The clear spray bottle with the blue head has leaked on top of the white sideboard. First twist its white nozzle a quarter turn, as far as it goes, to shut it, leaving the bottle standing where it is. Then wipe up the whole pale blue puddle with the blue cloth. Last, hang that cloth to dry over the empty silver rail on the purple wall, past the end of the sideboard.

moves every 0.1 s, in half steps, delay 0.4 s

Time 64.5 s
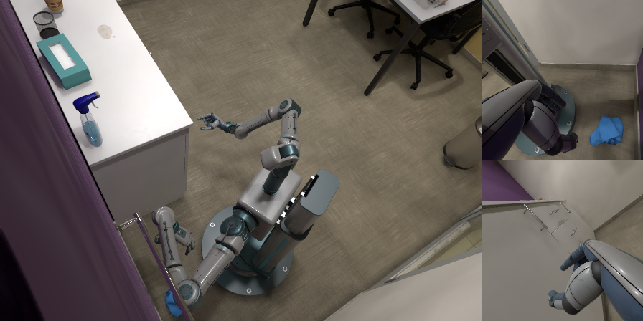C560 R510903528408506461460492591023t516519622i515576623m506536586r491531579l482532570e614838514 L495899352486596475403493525050t515485622i521420623m504420623r487419619l472418606e504831297

L525606449510544493500
L522606452510544493500
L515610459510546493500
L507612472510548490500
L499616488509546488500e479566533
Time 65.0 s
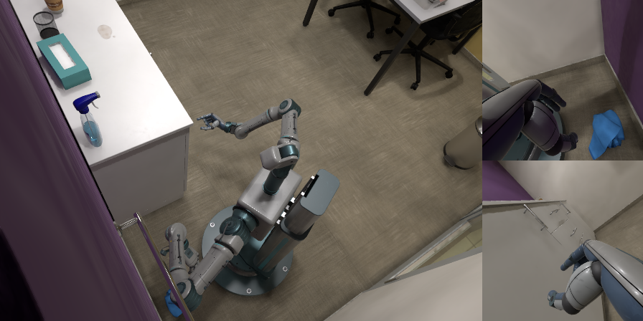C560 R510903528408506461460492591023t516519622i515576623m506536586r491531579l482532570e614838514 L502930340485598485420497560050t515485622i521420623m504420623r487419619l472418606e503835298

L491620502506546488500e482582540
L483616515503542488500
L473610527503540490500
L477588527501532492500
L484560519501524494500
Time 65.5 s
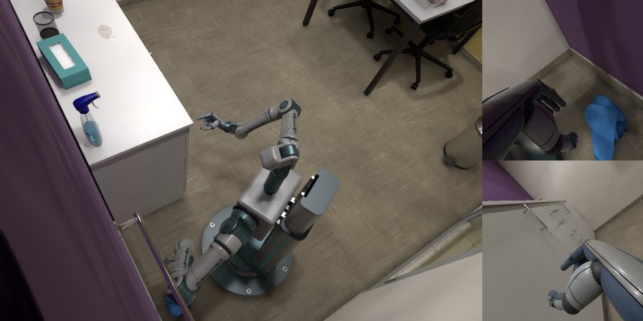C560 R510903528408506461461492591023t516519622i515576623m506536586r491531579l482532570e614838514 L504961332491600498453498588050t515485622i521420623m504420623r487419619l472418606e499847303

L493532510500514497500
hold
hold
hold
L498510501t500499500i500501500r500502500l500501500
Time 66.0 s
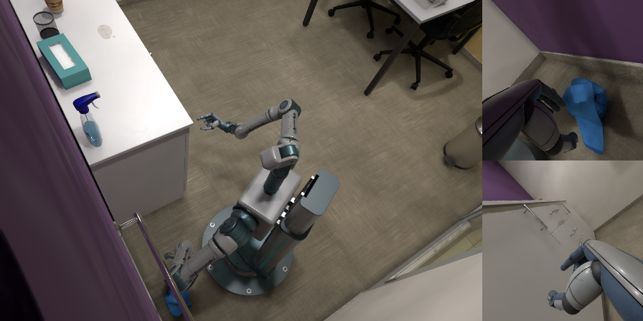C560 R510903528408506461461492591023t516519622i515576623m506536586r491531579l482532570e614838514 L499985338500600500482500598050t515485622i521420623m504420623r487419619l472418606e495866318

L500520503t501493499i500504500m500502500
L501532504502502499500t500499500i500501500m500501500l500501500e508524514
L499540506t501493499i500504500m500502500
L502546506500502500500t500502500i500499500m500501500
L501546504
L501544504500502500500
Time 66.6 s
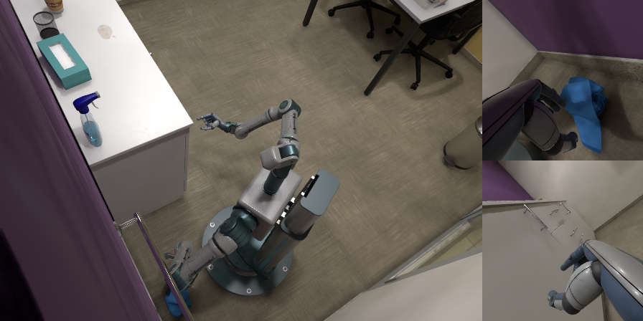C560 R510903528408506461460492591023t516519622i515576623m506536586r491531579l482532570e614838514 L499988338500600500482500598047t515483622i521421623m504420623r487421619l472419607e495869320

L499542506500504500500
L501538504e515528521
L501532502
L500526500
L500520500
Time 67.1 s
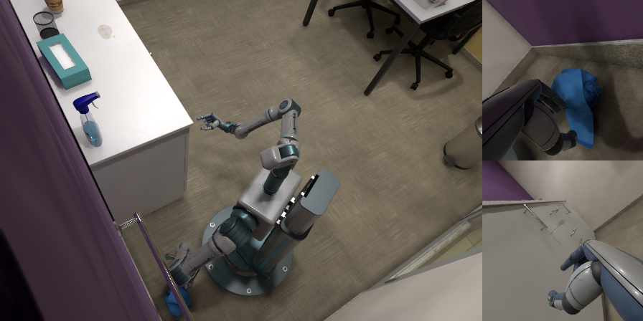C560 R510903528408506461460492591023t516519622i515576623m506536586r491531579l482532570e614838514 L499999340500600500484500599045t515482622i521422623m504422623r487421619l472420607e498877328

L502516499
L500512500
hold
L500502500
hold
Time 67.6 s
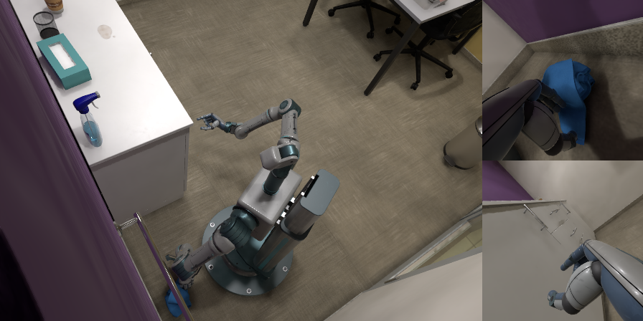C560 R510903528408506461460492591023t516519622i515576623m506536586r491531579l482532570e614838514 L499999340500600500486500599046t515483622i521422623m504422623r487421619l472420607e501883333

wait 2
L500502500
L500504500
hold
L501504502
L501504502
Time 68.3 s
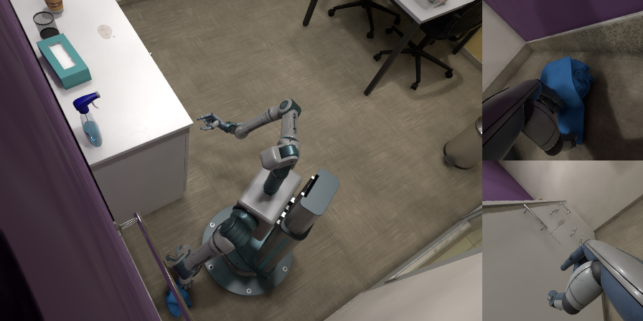C560 R510903528408506461460492591023t516519622i515576623m506536586r491531579l482532570e614838514 L499999340500600500486500599046t515483622i521422623m504422623r487421619l472420607e501884334

L500504500
hold
L500504500
hold
hold
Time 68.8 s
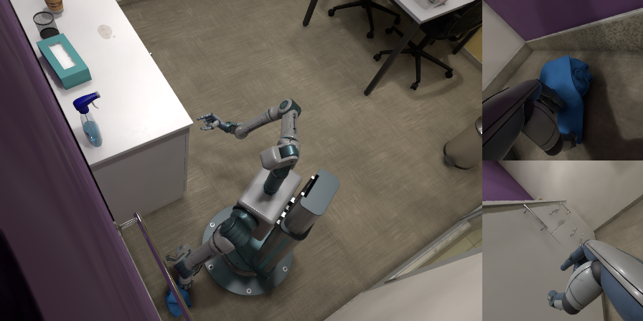C560 R510903528408506461460492591023t516519622i515576623m506536586r491531579l482532570e614838514 L500999340500600500486500599046t515483622i521422623m504422623r487421619l472420606e502885335

L500502500
Lm500499500
Li500501500
L500502500
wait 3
L500502500
L500504500
Li500500501m501498501
hold
L500504500
Lt500498500i500493500m500499500r500502500l500502501
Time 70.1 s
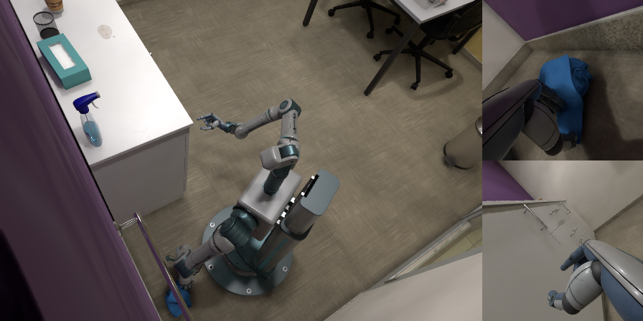C560 R510903528408506461460492591023t516519622i515576623m506536586r491531579l482532570e614838514 L499999340500600500485500599046t515483622i521422623m504422623r487421619l472420607e502886336

Lt501488498i500498499m500503499
Lt502479495i499504499m500506499
L500504500t502478494i499507499m500507499r500501500l500501500
Lt501485496i500509499m500510499r500506500l500505501
Lt500497500i500506499r500507500l500507501
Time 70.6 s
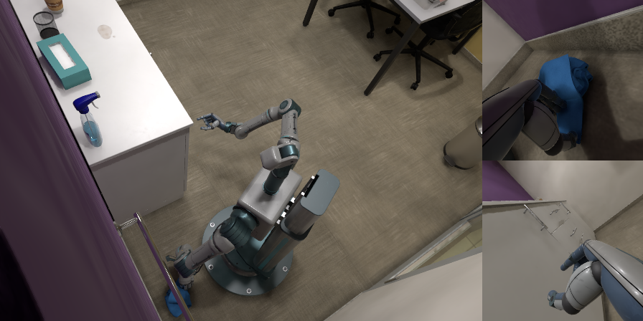C560 R510903528408506461460492591023t516519622i515576623m506536586r491531579l482532570e614838514 L499999340500600500485500599045t515483622i521422624m504422623r488422619l472420607e502886336

L501504504t499504503i500503500m500506500r500507500l500507501
Lt499507503r500505500l500505500
L500506503t499506503i500499501r500504500l500503500
Lt499504502i500499500m500503500r500503500l500503500
L501504504t499503501
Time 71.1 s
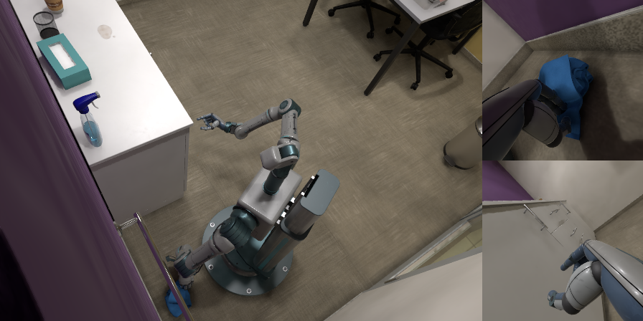C560 R510903528408506461460492591023t516519622i515576623m506536586r491531579l482532570e614838514 L499999340500600499485501599015t517459617i521428622m504430622r488428619l472426608e503886336

Lt500504501m500501500r500499500l500499500
Lt500507501i501500500m500499500r500496500l500496500
Lt500508501m500497500r500494500l500494500
hold
Lm500497501
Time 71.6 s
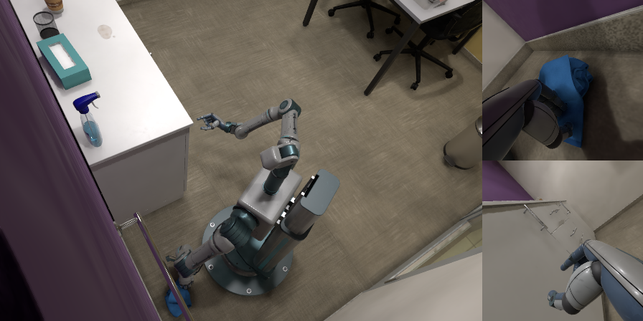C560 R510903528408506461460492591023t516519622i515576623m506536586r491531579l482532570e614838514 L499999340500600499486501599023t515467621i521428623m504431623r488434619l472432608e503886336

L500504503t500499500i500504500m500501501r500503500l500503500
Ll500503500
Lt500496500m500504500r500504500l500503500
Li500506500m500504500r500504500l500504500
Lt500497500m500504500r500504500l500505500
Lt500497500i500507499m500505500r500504500
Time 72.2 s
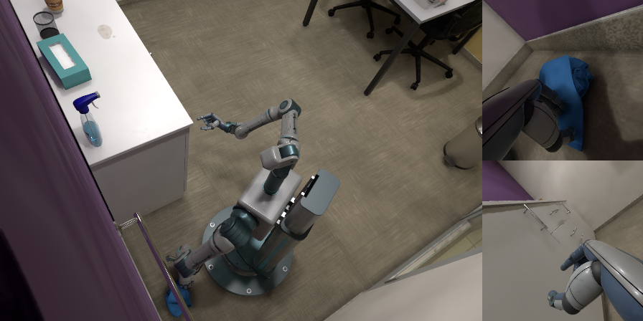C560 R510903528408506461460492591023t516519622i515576623m506536586r491531579l482532570e614838514 L500999340500600499485501599031t515475622i521428623m504430622r488428619l472426608e503886336

L499506506t500497500i500508499r500504500l500506500
Lt499497500m500501500r500504500l500505500
Lt499497501r500504500l500506500
L499504506t500497500i500505499r500504500l500506500
Lt500496500i500505499r500504500l500506499
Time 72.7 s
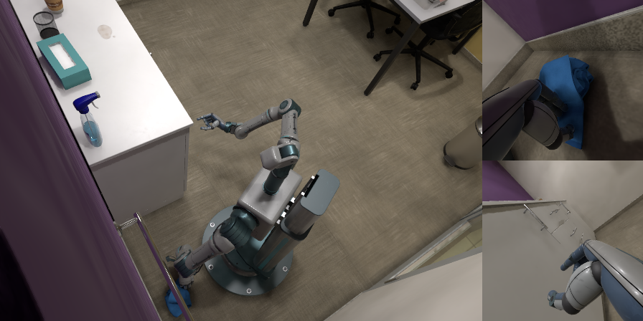C560 R510903528408506461460492591023t516519622i515576623m506536586r491531579l481532570e614838514 L500999339500600499485501599023t516470622i521432623m504433623r488435619l473434608e502886336

Lt500495500r500504500l500506499
Lr500504500
L499506506t500496500r500505500l500501500
Lt500495500r500505500l500501500
Lt500495500i500498501r500505500l500504499
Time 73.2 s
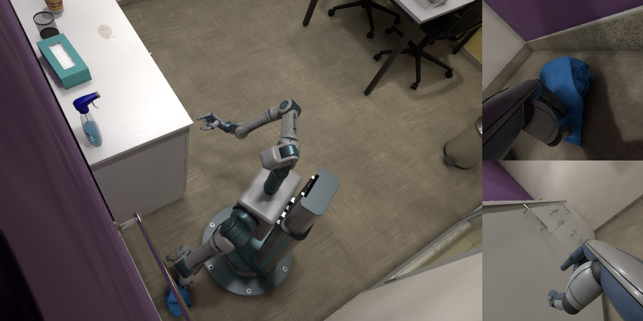C560 R510903528408506461460492591023t516519622i515576623m506536586r491531579l482532570e614838514 L499999339500600499485501599017t515466622i521437623m504433623r488442619l472443607e502886336

Lt500495500r500505500
Lt500494499m500501500
Lt500494499m500501500
Lt500494499
Li500501500r500499500l500499501
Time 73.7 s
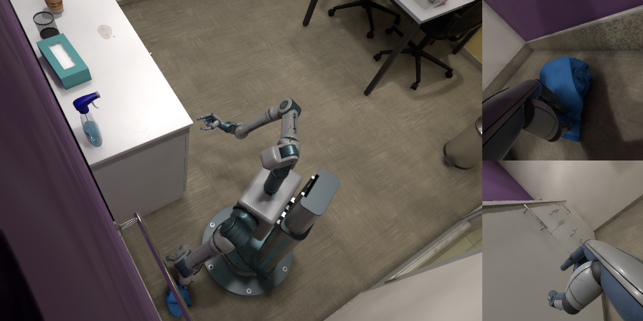C560 R510903528408506461460492591023t516519622i515576623m506536586r491531579l482532570e614838514 L499999340500600499485501599011t515461623i521437623m504432623r488449619l472448607e502886336

L500500500500500500500t501490495i500507499m500504499r500489500l500488502
Lt502480490i499513497m500508498l500489502
L500504503503500500500t504473483i499518495m500510497
hold
Lt504474484
